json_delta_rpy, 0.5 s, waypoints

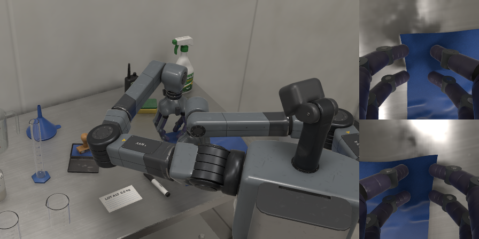R 397 332 34, 0 0 -100, -56 83 0, 29, tips 22 -24 176, 22 24 176, -22 24 176, -22 -24 176. L 579 450 35, 0 -1 -100, 56 -83 0, 29, tips 22 24 176, 22 -24 176, -22 -24 176, -22 24 176. Camera -986 135 1332, 78 14 -61, 23 -97 7

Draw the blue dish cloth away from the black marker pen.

{"right": {"position": {"x": 1.9, "y": 0.0, "z": -14.8}, "rotation": {"roll": 0.3, "pitch": 0.4, "yaw": 0.0}, "grip": 0.20, "thumb": {"thumb_x": 0.0, "thumb_y": -0.4, "thumb_z": 0.5}, "index": {"index_x": 0.0, "index_y": 0.4, "index_z": 0.1}, "middle": {"middle_x": 0.0, "middle_y": 0.4, "middle_z": 0.1}, "ring": {"ring_x": 0.0, "ring_y": -0.4, "ring_z": 0.1}}, "left": {"position": {"x": 1.8, "y": 0.8, "z": -16.7}, "rotation": {"roll": 0.0, "pitch": -0.1, "yaw": 0.0}, "thumb": {"thumb_x": 0.0, "thumb_y": 0.0, "thumb_z": -0.1}, "index": {"index_x": 0.0, "index_y": -0.3, "index_z": 0.1}, "middle": {"middle_x": 0.0, "middle_y": -0.3, "middle_z": 0.1}, "ring": {"ring_x": 0.0, "ring_y": 0.3, "ring_z": 0.1}}}
